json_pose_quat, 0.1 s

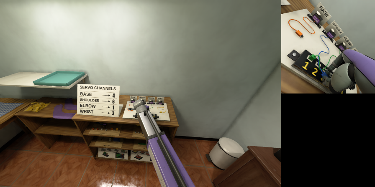R 670 339 53, 0 -20 -98, 100 7 -1, 0, tips 16 41 121, 16 61 122, 6 34 81, -8 30 73, -18 31 65. Base. Camera 41 196 705, 81 23 -55, 27 -96 0
{"arm": {"position": [0.670, 0.339, 0.053], "rotation": [0.067, 0.679, 0.728, -0.072], "gripper": 0.000, "thumb": [0.016, 0.041, 0.121], "index": [0.016, 0.061, 0.122], "middle": [0.006, 0.034, 0.081], "ring": [-0.008, 0.030, 0.073], "little": [-0.018, 0.031, 0.065]}, "base": [0.000, 0.000, 0.000]}

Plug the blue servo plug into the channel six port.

{"arm": {"position": [0.664, 0.339, 0.050], "rotation": [0.179, 0.638, 0.732, -0.156], "thumb": [0.015, 0.044, 0.120], "index": [0.016, 0.058, 0.121], "middle": [0.006, 0.034, 0.080], "ring": [-0.008, 0.030, 0.071], "little": [-0.017, 0.032, 0.065]}}
